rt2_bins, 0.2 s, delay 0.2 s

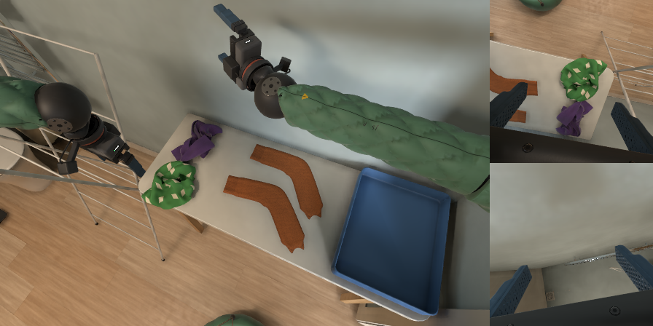R 814 259 591, 53 85 8, -1 10 -99, 110. L 495 411 419, 0 0 -100, 0 100 0, 110. Base. Camera 368 -44 953, 41 27 -87, 43 -90 -8

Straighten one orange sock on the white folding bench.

0 139 120 116 147 157 114 0 128 128 128 128 128 128 0 128 128 128
